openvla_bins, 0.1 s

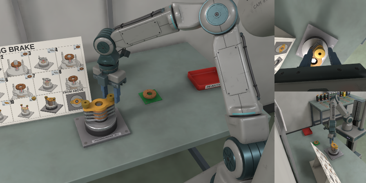R -95 19 1073, 1 79 61, 82 34 -46, 44. Camera 1657, -1 -79 -61

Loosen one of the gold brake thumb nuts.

128 128 128 128 164 156 102
